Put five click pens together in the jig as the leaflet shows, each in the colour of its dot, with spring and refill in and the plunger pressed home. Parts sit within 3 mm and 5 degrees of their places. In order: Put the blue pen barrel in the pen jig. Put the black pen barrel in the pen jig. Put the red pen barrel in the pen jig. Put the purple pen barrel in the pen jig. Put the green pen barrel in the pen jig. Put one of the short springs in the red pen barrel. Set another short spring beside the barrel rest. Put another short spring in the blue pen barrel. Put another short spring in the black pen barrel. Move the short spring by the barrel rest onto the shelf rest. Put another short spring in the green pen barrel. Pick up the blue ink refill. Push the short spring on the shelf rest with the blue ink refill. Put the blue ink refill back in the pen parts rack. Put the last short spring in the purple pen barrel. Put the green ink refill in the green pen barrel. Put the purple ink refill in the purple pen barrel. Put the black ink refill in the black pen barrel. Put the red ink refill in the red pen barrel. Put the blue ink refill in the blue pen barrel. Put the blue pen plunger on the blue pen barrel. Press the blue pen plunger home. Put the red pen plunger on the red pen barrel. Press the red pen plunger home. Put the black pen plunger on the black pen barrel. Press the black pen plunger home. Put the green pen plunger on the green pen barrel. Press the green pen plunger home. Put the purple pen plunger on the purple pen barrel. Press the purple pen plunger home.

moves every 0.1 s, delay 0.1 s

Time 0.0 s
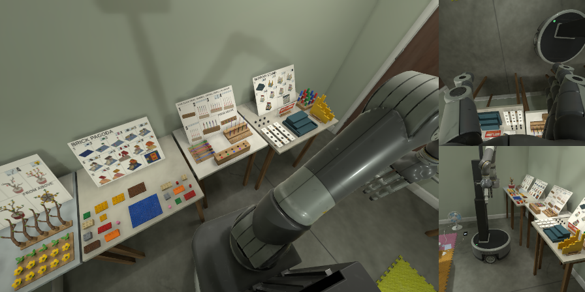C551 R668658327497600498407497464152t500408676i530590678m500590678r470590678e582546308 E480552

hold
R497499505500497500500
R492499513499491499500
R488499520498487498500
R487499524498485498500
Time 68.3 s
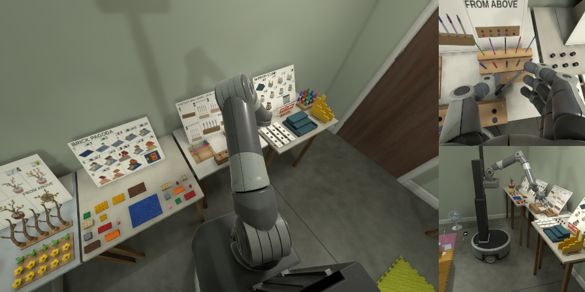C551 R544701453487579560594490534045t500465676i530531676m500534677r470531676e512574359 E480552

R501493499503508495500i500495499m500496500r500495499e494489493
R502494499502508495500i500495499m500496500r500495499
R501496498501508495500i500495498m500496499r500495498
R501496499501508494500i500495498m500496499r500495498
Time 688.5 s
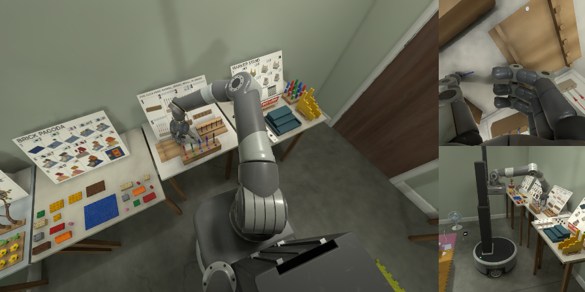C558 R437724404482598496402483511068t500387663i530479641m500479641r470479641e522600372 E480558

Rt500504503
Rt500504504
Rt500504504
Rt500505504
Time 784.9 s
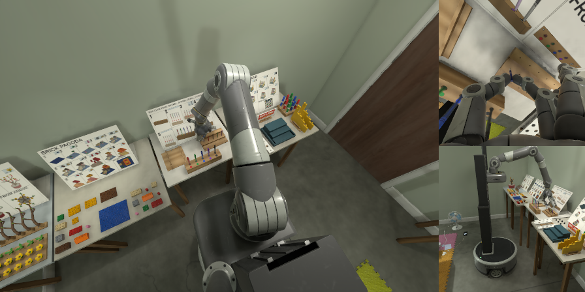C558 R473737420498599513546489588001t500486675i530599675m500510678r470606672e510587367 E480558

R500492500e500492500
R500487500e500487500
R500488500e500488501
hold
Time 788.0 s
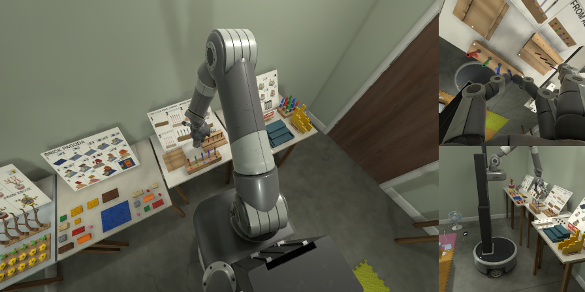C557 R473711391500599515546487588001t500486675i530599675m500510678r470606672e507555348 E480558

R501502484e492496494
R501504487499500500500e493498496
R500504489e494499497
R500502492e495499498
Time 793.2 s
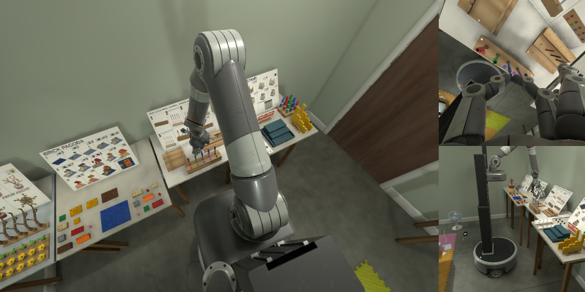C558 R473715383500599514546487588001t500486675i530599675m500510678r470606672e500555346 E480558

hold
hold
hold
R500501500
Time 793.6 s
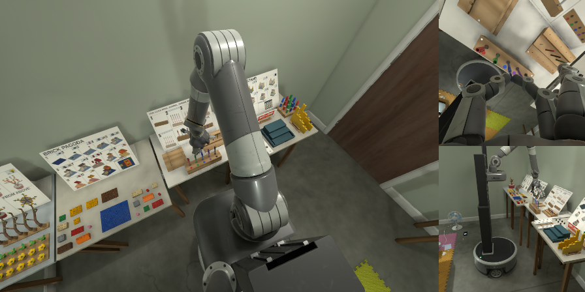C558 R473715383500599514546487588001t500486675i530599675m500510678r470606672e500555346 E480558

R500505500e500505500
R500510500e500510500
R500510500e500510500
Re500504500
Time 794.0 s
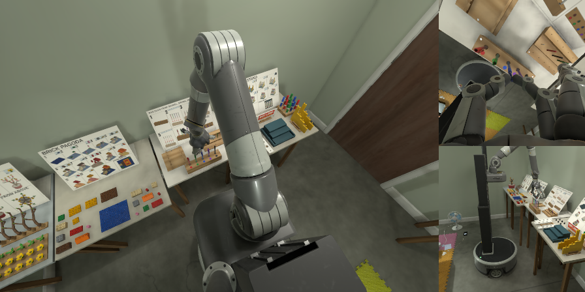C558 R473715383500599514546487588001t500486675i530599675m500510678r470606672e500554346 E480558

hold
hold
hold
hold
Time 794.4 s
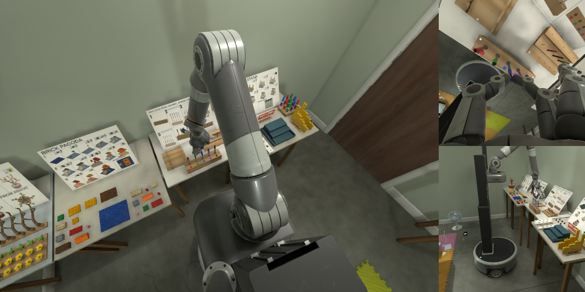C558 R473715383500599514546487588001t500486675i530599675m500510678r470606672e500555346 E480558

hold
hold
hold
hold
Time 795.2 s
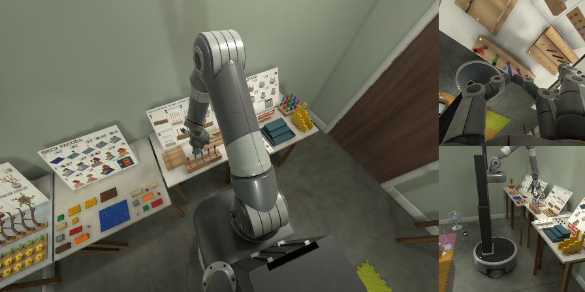C558 R473715383500599514546487588001t500486675i530599675m500510678r470606672e500555346 E480558

hold
hold
hold
R500502500
R500507500e500507500
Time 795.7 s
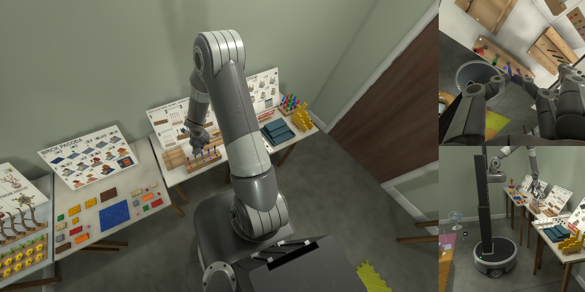C558 R473715383500599514546487588001t500486675i530599675m500510678r470606672e500555346 E480558

R500510500e501511499
R500508499e502509499
R500503500
hold
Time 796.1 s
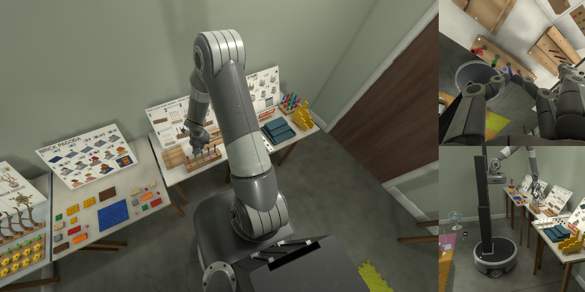C558 R473715383500599514546487588001t500486675i530599675m500510678r470606672e500555346 E480558

hold
hold
hold
hold
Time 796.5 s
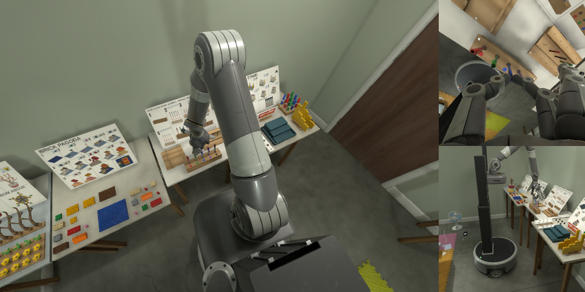C558 R473715383500599514546487588001t500486675i530599675m500510678r470606672e500555346 E480558

hold
hold
hold
hold
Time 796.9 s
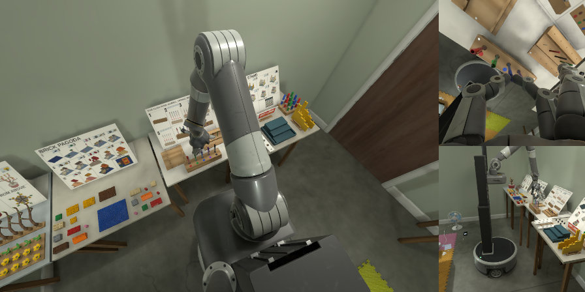C558 R473715383500599514546487588001t500486675i530599675m500510678r470606672e500555346 E480558

hold
hold
R500502500
R500505500e499505499
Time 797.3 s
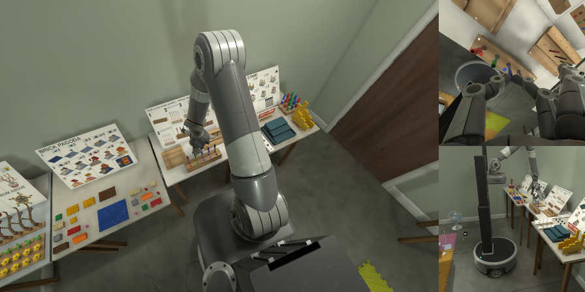C558 R473715383500599514546487588001t500486675i530599675m500510678r470606672e500555346 E480558

R500506500e500506499
Re501503499
hold
hold
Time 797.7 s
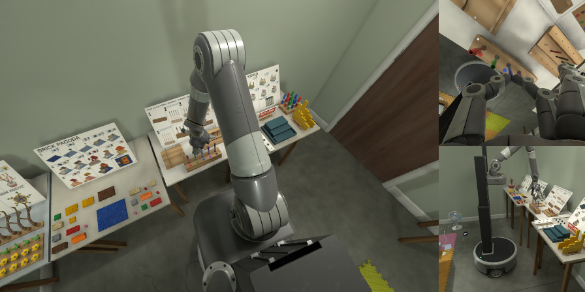C558 R473715383500599514546487588001t500486675i530599675m500510678r470606672e500555346 E480558

hold
hold
hold
hold
hold
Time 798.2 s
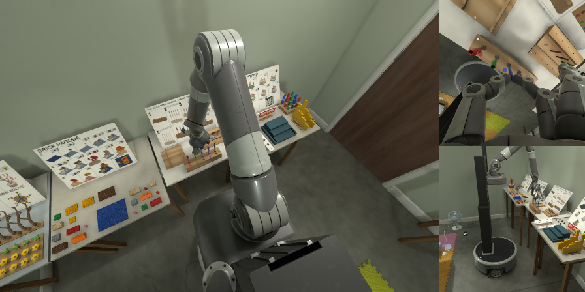C558 R473715383500599514546487588001t500486675i530599675m500510678r470606672e500555346 E480558

hold
hold
R500502500
R500504500e500504500
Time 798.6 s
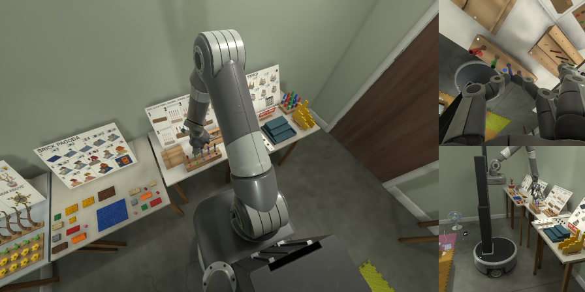C558 R473715383500599514546487588001t500486675i530599675m500510678r470606672e500555346 E480558

Re501503499
hold
hold
hold
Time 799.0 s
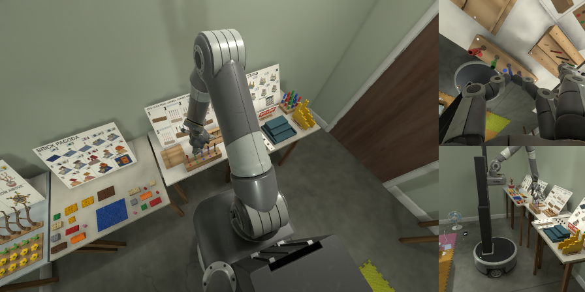C557 R473715383500599514546487588000t500487675i530599675m500510677r470606672e500555346 E480558

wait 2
Rt500505498i500500499m500494498r500502499
hold
Ri500499500
Ri500496501m500493498
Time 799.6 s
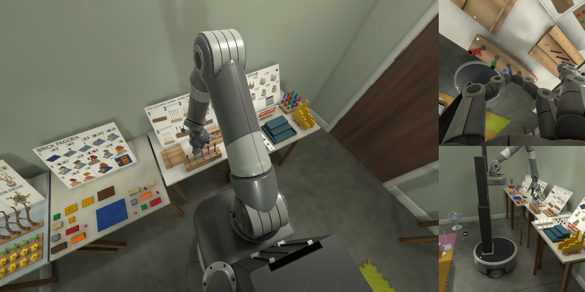C558 R473715383500599514546487588000t500487675i530599675m500510678r470607671e500555346 E480558

R501499500
R501496500e500495501
R500494499e499494501
Re499496501
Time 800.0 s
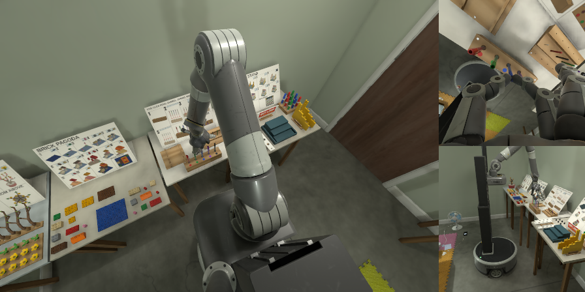C558 R473715383500599514546487588000t500487675i530595676m500510678r470608671e500555346 E480558

hold
hold
hold
hold
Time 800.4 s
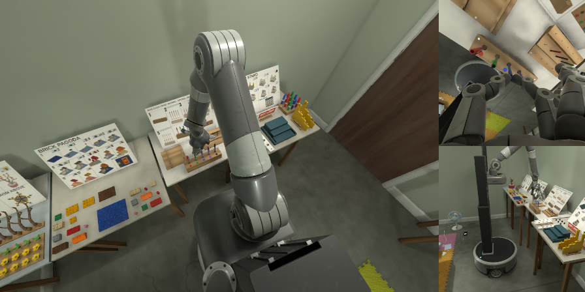C558 R473715383500599514546487588000t500487675i530594676m500510678r470608671e500555346 E480558

hold
hold
hold
hold
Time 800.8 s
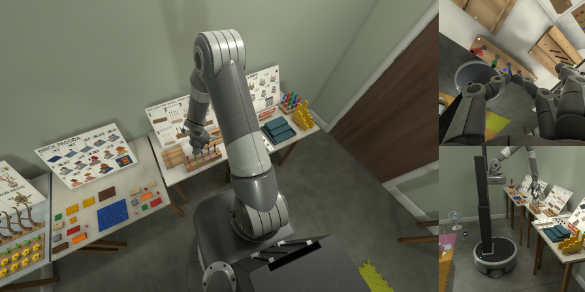C558 R473715383500599514546487588000t500487675i530594676m500510678r470608671e500555346 E480558

Rm500494498
Rt500502499m500497499
Rt500499500m500501500
Rt500498500m500502500
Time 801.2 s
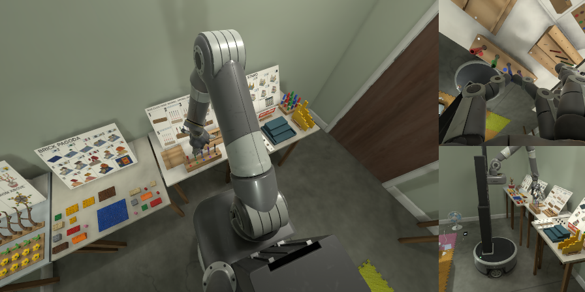C558 R473715383500599514546487588000t500487675i530594676m500510678r470608671e500555346 E480558

Rt500497500m500503500
Rt500496500m500504500
Ri500504498m500505500r500502499
Rt500498501i500517491r500509493
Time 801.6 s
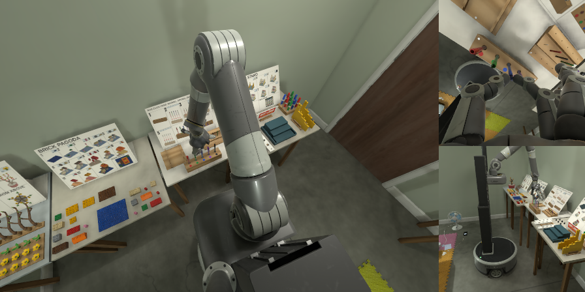C558 R473715383500599514546487588005t500484675i530594676m500513678r470608671e500555346 E480558

Ri500520489r500512491
Ri500517490
Ri500515490r500507494
Ri500511492r500505496
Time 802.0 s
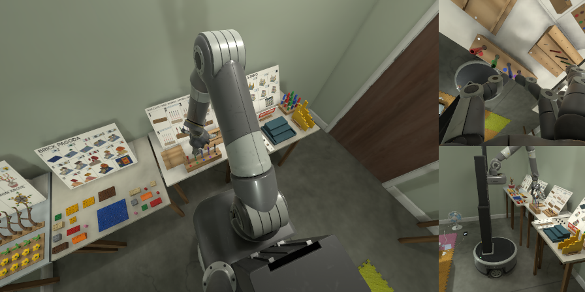C558 R473715383500599514546487588011t500482676i530611667m500516678r470614666e500555346 E480558

Rr500506495
Ri500503497
Rr500503497
Ri500502498
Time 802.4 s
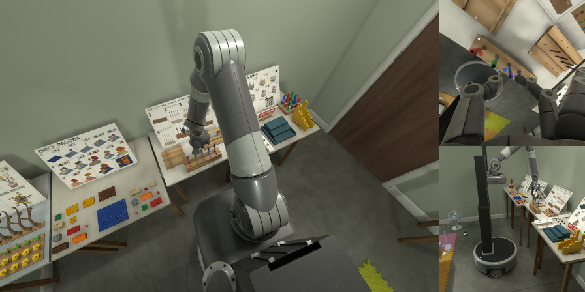C558 R473715383500599514546487588011t500482676i530623658m500517678r470623659e500555346 E480558

Rt500499500i500504496r500502498
Rr500504496
Rt500502500i500503497m500498500r500503497
Rt500505500m500494500
hold
Rt500505500m500494500
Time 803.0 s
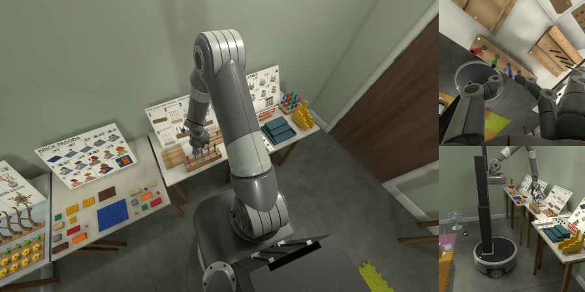C558 R473715383500599514546487588008t500483676i530621660m500515678r470621660e500555346 E480558

Rt500505500m500494500
Rt500503498m500494497
Rt500508496i500500499m500486493r500500499
Rt500513493i500496503m500479488r500496503
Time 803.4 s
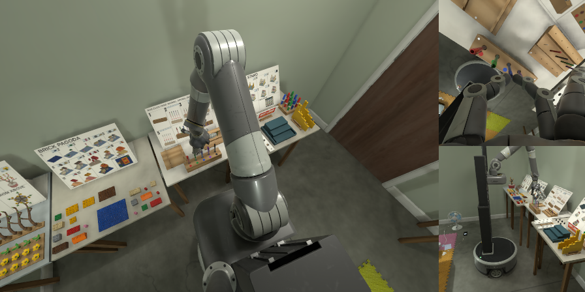C558 R473715383500599514546487588001t500486676i530621660m500511679r470621660e500555346 E480558

Rt500514493i500493505m500479489r500493505
Rt500514494i500494504r500494504
Ri500497502r500497502
Ri500499500r500499500
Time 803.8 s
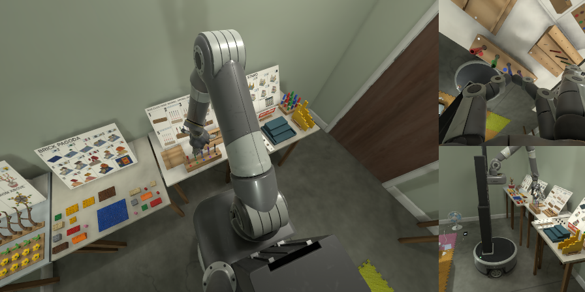C558 R473715383500599514546487588000t500487675i530609669m500510678r470609669e500555346 E480558

hold
hold
hold
R500501500
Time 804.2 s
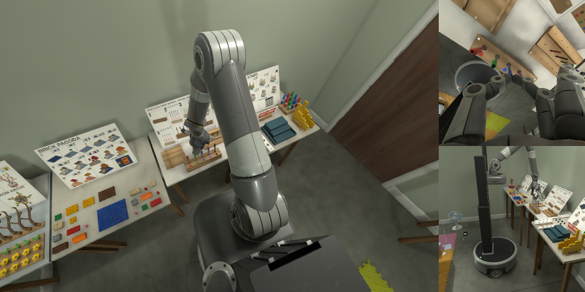C558 R473715383500599514546487588000t500487675i530603674m500510678r470603674e500555346 E480558

R500504500e500504500
R500505500e500505499
Re500503499
hold
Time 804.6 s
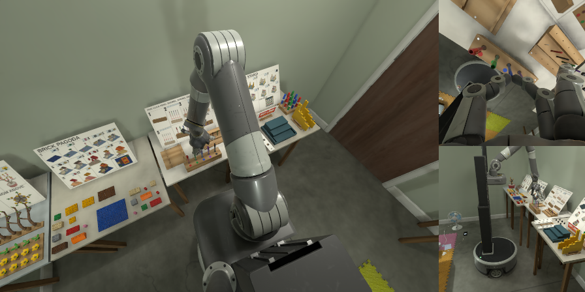C558 R473715383500599514546487588000t500487675i530602674m500510678r470602674e500555346 E480558

hold
hold
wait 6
R500497500e500497500
R500492500e500492500
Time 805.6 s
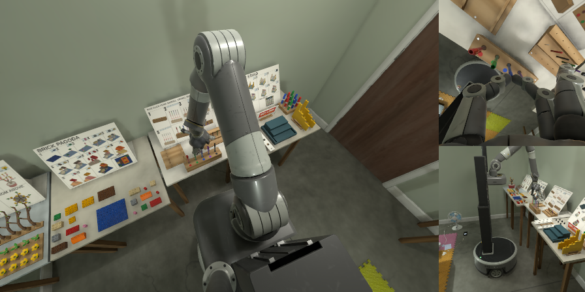C558 R473715383500599514546487588000t500487675i530602674m500510678r470602674e500555346 E480558

R500491501e500491501
Re500495501
hold
R500500500
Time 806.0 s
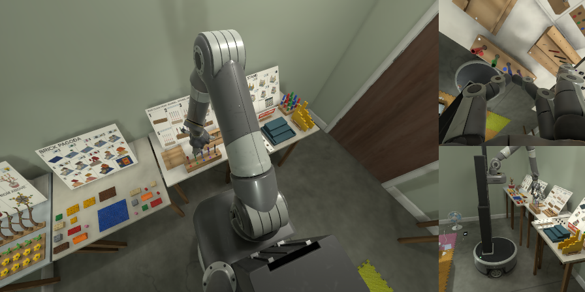C557 R473715383500599514546487588000t500487675i530602674m500510678r470602674e500555346 E480558

hold
hold
hold
hold
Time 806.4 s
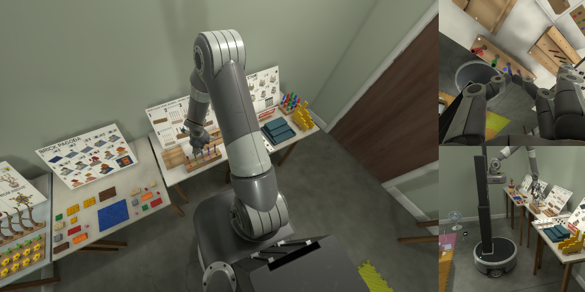C558 R473715383500599514546487588000t500487675i530602674m500510678r470602674e500555346 E480558

hold
hold
hold
hold
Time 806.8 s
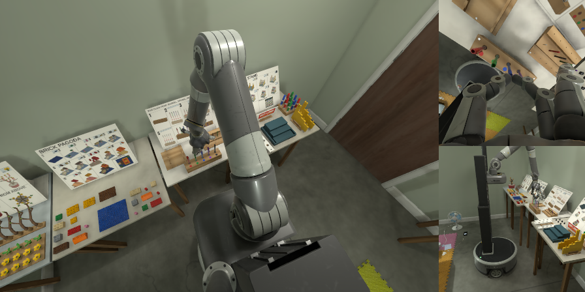C558 R473715383500599514546487588000t500487675i530602674m500510678r470602674e500555346 E480558

hold
hold
hold
hold
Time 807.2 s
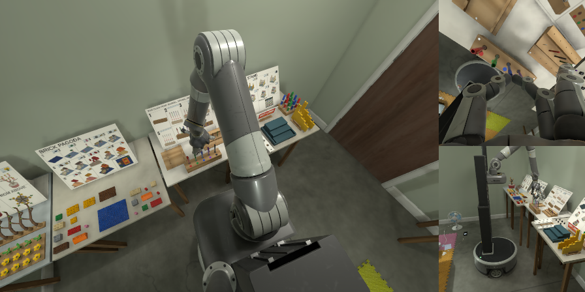C558 R473715383500599514546487588000t500487675i530602674m500510678r470602674e500555346 E480558

hold
hold
R500497500
R500491500e500491500
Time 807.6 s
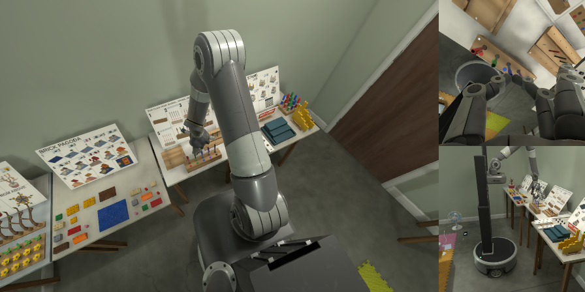C558 R473715383500599514546487588000t500487675i530602674m500510678r470602674e500555346 E480558

R500484499e499484501
R500482500e499481501
R500485500e499484500
R500491500e499491500
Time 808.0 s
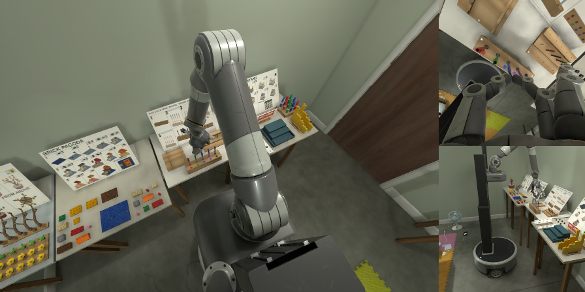C557 R473715383500599514546487588000t500487675i530602674m500510678r470602674e500556346 E480558

Re500497500
hold
hold
hold
hold
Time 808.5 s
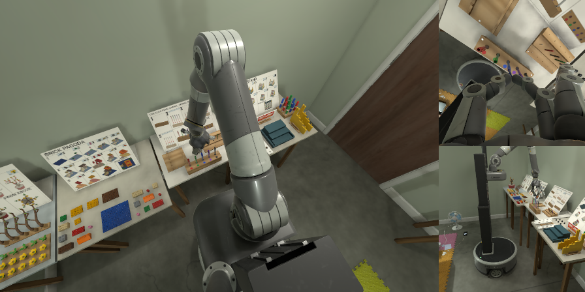C558 R473715383500599514546487588000t500487675i530602674m500510678r470602674e500555346 E480558

hold
hold
hold
hold
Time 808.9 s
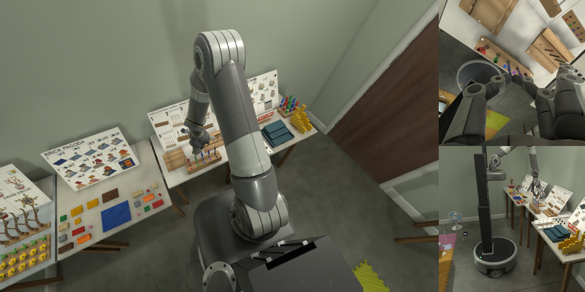C558 R473715383500599514546487588000t500487675i530602674m500510678r470602674e500555346 E480558

hold
R501503500
R501509500e500509500
R500516500e501517499
R500518500e501519499
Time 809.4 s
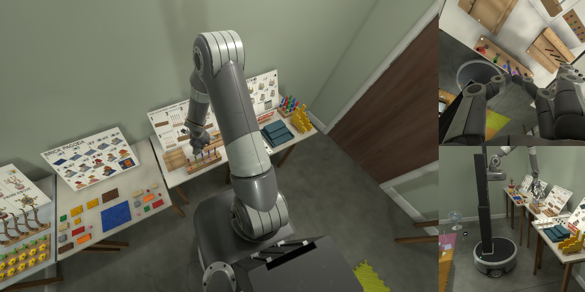C557 R473716383500599514546487588000t500487675i530602674m500510678r470602674e500555346 E480558

R500513500e501514499
R500506500e500506500
Re500501500
hold
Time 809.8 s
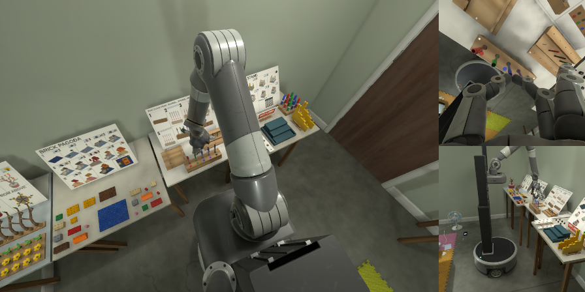C558 R473715383500599514546487588000t500487675i530602674m500510678r470602674e500555346 E480558

hold
hold
hold
hold
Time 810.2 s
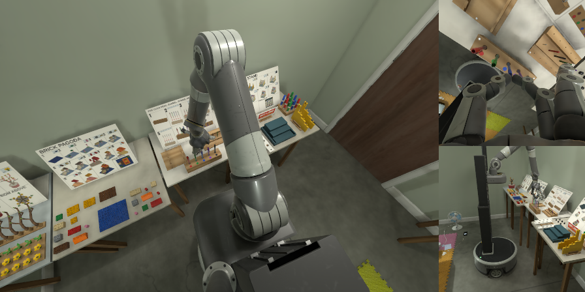C558 R473715383500599514546487588000t500487675i530602674m500510678r470602674e500555346 E480558

hold
hold
hold
hold
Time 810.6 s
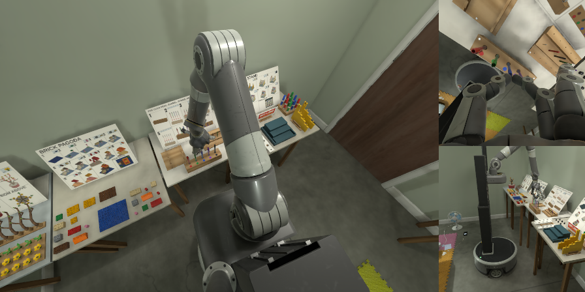C558 R473715383500599514546487588000t500487675i530602674m500510678r470602674e500555346 E480558

hold
hold
hold
hold
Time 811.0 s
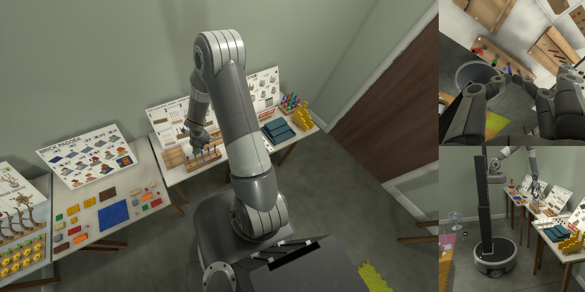C558 R473715383500599514546487588000t500487675i530602674m500510678r470602674e500555346 E480558

hold
hold
hold
hold
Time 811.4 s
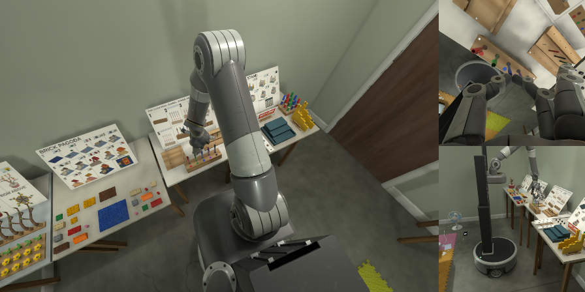C558 R473715383500599514546487588000t500487675i530602674m500510678r470602674e500555346 E480558

hold
hold
hold
hold
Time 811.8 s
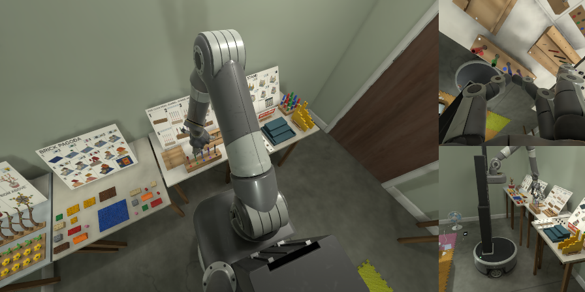C558 R473715383500599514546487588000t500487675i530602674m500510678r470602674e500555346 E480558

hold
hold
hold
hold
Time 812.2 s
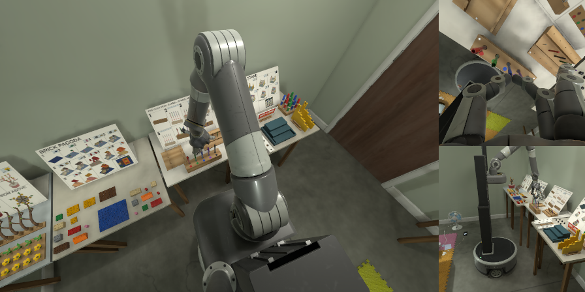C558 R473715383500599514546487588000t500487675i530602674m500510678r470602674e500555346 E480558

hold
hold
hold
hold
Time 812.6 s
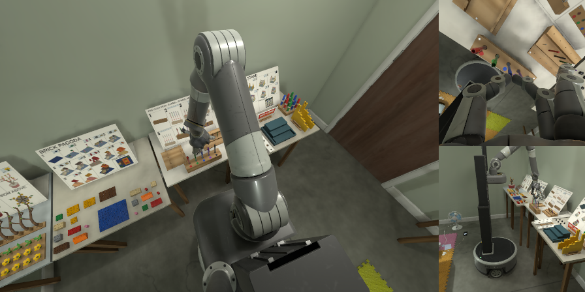C558 R473715383500599514546487588000t500487675i530602674m500510678r470602674e500555346 E480558

hold
hold
R500501500
R500503500
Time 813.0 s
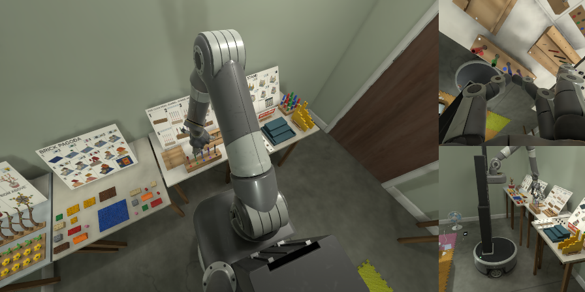C558 R473715383500599514546487588000t500487675i530602674m500510678r470602674e500555346 E480558

R500504500e500504500
Re501503499
hold
hold
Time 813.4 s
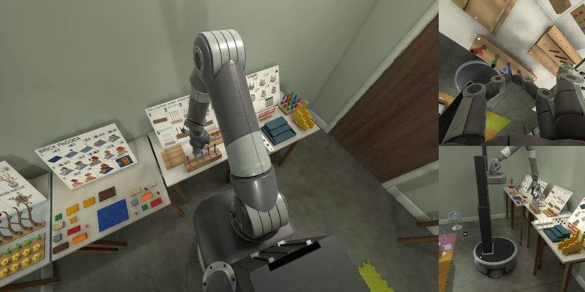C558 R473715383500599514546487588000t500487675i530602674m500510678r470602674e500555346 E480558

hold
hold
hold
hold
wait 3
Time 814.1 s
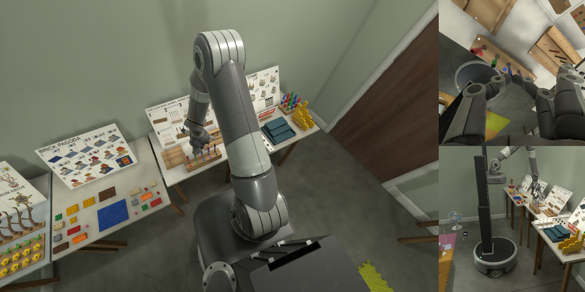C558 R473715383500599514546487588000t500487675i530602674m500509678r470602674e500555346 E480558

hold
hold
hold
hold
